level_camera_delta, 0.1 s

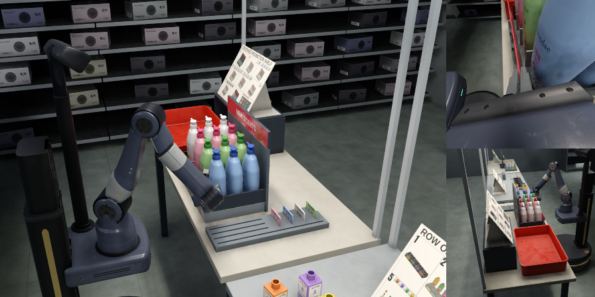R -83 918 1536, -16 45 88, 92 -26 30, 3. Base. Camera 1799, 0 43 90, 100 1 0

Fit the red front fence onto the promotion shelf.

R502507503499500499497 B500500500
